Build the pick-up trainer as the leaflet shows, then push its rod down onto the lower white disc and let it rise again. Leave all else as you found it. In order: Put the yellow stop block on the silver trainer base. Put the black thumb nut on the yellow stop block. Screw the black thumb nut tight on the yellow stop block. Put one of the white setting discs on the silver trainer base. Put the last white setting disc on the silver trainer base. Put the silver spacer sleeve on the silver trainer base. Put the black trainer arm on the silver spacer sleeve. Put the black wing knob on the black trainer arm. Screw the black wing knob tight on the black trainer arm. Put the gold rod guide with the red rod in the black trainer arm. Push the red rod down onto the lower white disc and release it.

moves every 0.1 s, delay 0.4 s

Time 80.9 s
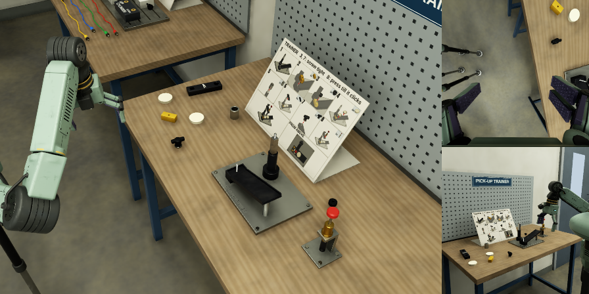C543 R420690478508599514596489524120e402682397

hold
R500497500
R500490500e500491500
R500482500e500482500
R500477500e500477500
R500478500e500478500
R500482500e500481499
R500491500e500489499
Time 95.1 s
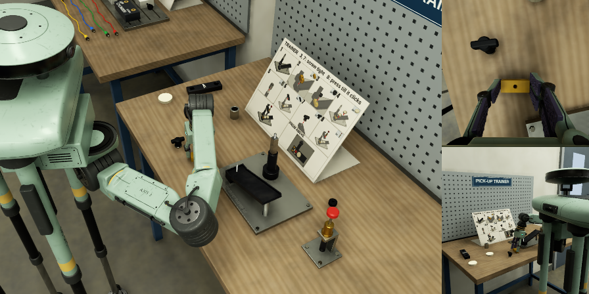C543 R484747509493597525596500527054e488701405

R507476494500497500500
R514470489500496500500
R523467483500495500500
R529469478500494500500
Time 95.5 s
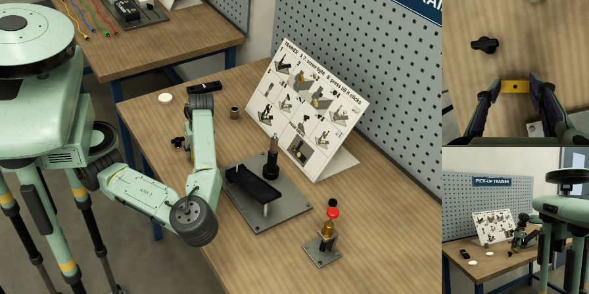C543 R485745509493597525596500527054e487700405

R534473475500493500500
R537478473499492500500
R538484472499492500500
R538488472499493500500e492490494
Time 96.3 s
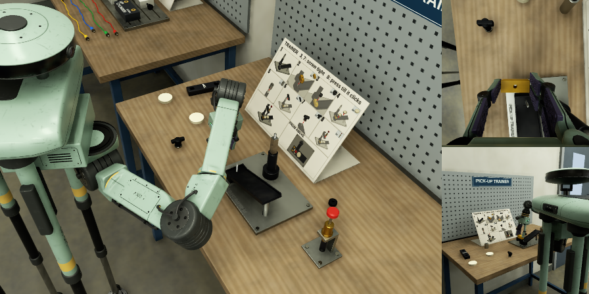C543 R506724493488596524590500544054e483699400

R503505498
hold
hold
hold
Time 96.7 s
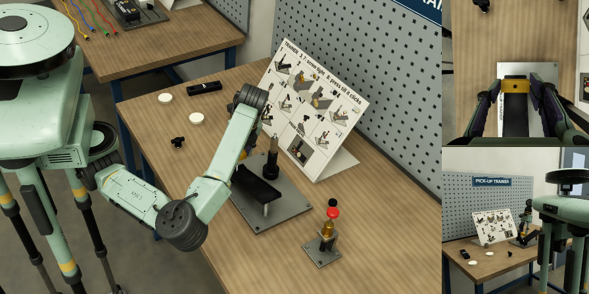C543 R516725486487596523587500549054e481699398

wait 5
R499501500
R498503501
R498506501
R498508501
R499509501
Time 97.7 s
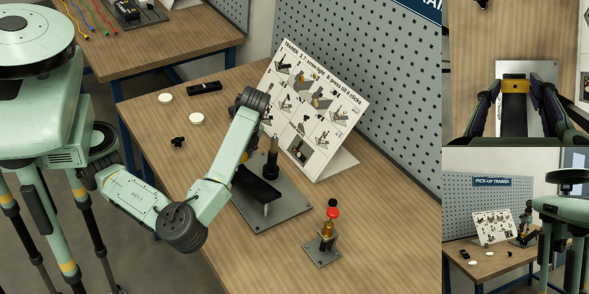C543 R516726486488597523587499549054e481699398

R499509500
R500510500
R500512500
R500513500
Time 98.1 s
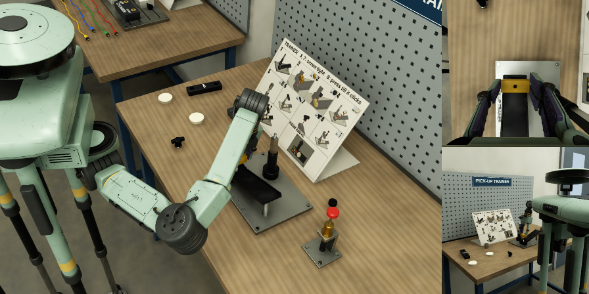C543 R515728486488597523587499549054e481701398

R500512500
R500510500
R500509500
R500506500
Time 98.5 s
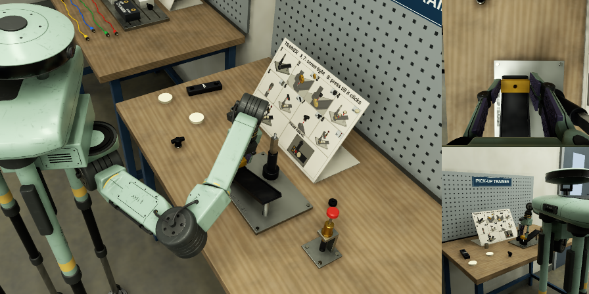C543 R515733486488597523587500549054e481703397

R500503500
R500501500
hold
hold
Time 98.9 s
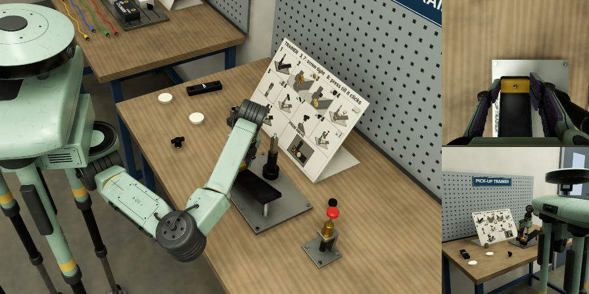C543 R515737486488597523587500549054e481705396

R500501500499500500515
R500501500499500500508
R500501500500500500500
hold
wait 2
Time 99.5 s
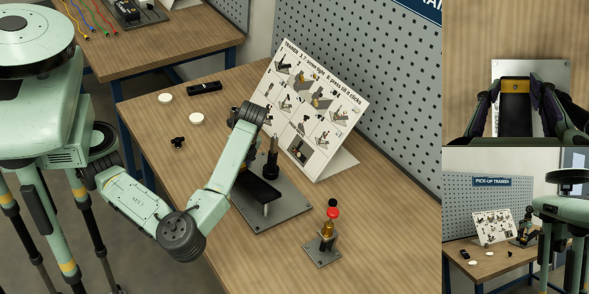C543 R515737486487597522587500549055e481705397

R500493500
R500484499500499500500
R503471496499496499500e501479505
R507463492498493499500e497465505
R515461485497490499500e493455506
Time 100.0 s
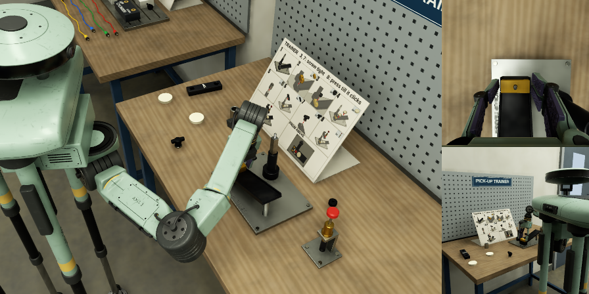C543 R515737486487597523587500549062e481705397

R523465477497488498500e493459508
R532475472497487497500e499478508
R539484469496486497488e505489510
R544494471496486497500e506487513
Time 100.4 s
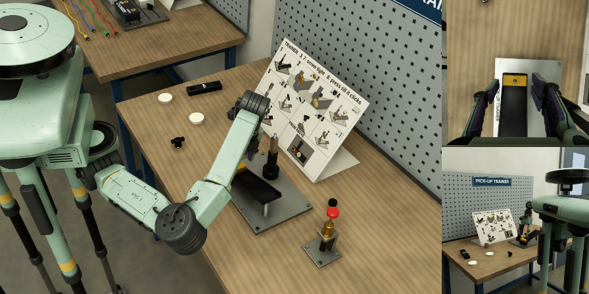C543 R517725484487597520584500555062e480692399

R547501473496487497500e509490515
R549507476496487496500e514498517
R550511479497486496500
R552516483497486495500
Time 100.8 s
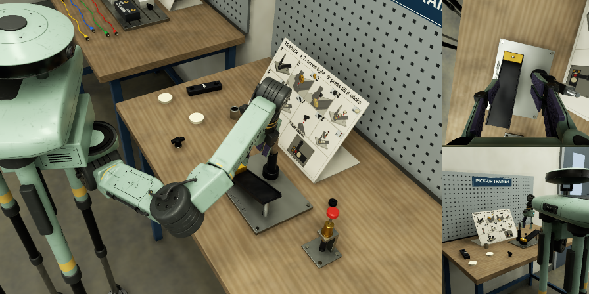C543 R531715472487598513572500570057e481684403

R550518487497487495500
R551521491497486495500
R552523494497486495500
R550527498497486494500
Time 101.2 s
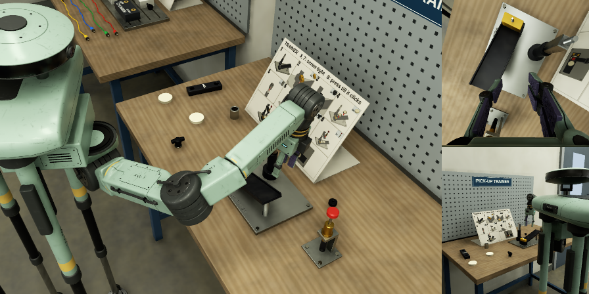C543 R551718463489599507557500582050e488685411

R545530501498487494500
R538532503498488495500
R529531503498491496500
R517524503498494497500
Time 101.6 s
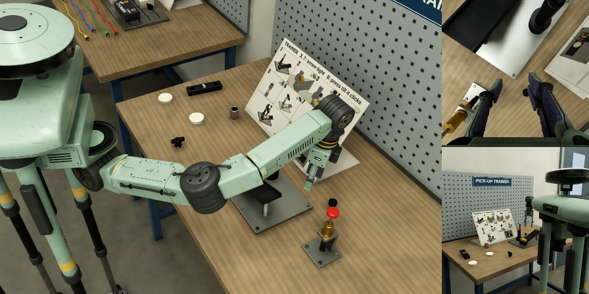C543 R572726459493600503540500592050e497690424

R508516502499497498500
R503508501500499498500
hold
R500501500
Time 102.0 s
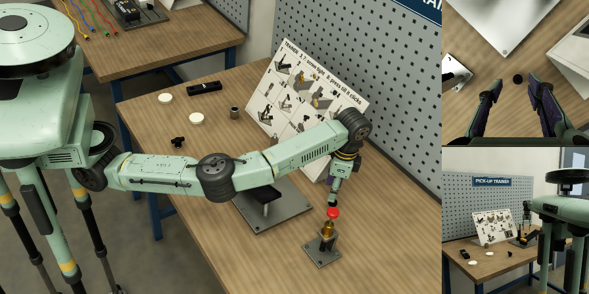C543 R586738460498600500525500597050e502695434

hold
hold
hold
R500505501500500500495
